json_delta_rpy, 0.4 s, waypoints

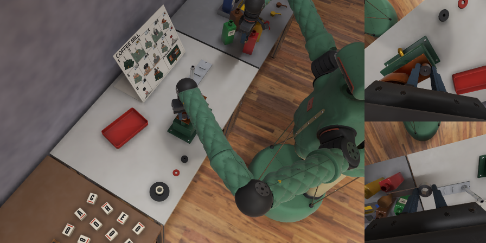R 509 -303 242, 0 0 -100, 38 93 0, 34. L 741 135 143, 0 0 -100, 92 38 0, 26. Camera 691 897 1384, 4 -51 -86, -99 -15 4

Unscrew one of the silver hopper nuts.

{"right": {"position": {"x": 0.1, "y": -0.6, "z": 0.3}, "rotation": {"roll": -0.1, "pitch": 0.0, "yaw": 0.0}, "grip": 0.00}, "left": {"position": {"x": 0.0, "y": -0.6, "z": -0.4}, "rotation": {"roll": -0.4, "pitch": -0.1, "yaw": 0.4}, "grip": 0.38}}
